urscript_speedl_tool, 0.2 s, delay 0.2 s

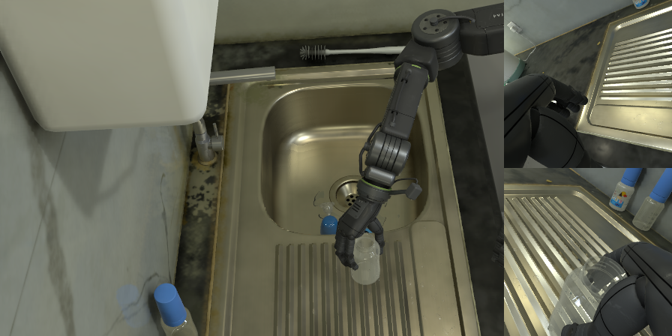R 73 1195 768, 16 92 -35, -87 -3 -49, 45, tips 13 12 104, 17 69 105, 3 70 106, -11 65 102, -23 65 92. L 297 996 656, 0 100 0, 73 0 68, 81, tips 13 10 103, 18 -89 104, 3 -90 105, -11 -90 102, -24 -88 86. Camera 1414, -9 76 64, 99 12 0

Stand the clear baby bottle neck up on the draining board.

speedl(in_tool([-0.008, -0.001, 0.021, 0.00, 0.00, 0.00]), a=5) # right
rq_move(159) # right
set_thumb([0.000, 0.000, 0.000]) # right
set_index([0.000, 0.000, 0.000]) # right
set_middle([0.000, 0.000, 0.000]) # right
set_ring([0.000, 0.000, 0.000]) # right
set_little([0.000, 0.000, 0.000]) # right
speedl(in_tool([0.000, 0.000, 0.000, 0.00, 0.00, 0.00]), a=5) # left
rq_move(0) # left
set_thumb([0.000, 0.000, 0.000]) # left
set_index([0.000, 0.000, 0.000]) # left
set_middle([0.000, 0.000, 0.000]) # left
set_ring([0.000, 0.000, 0.000]) # left
set_little([0.000, 0.000, 0.000]) # left
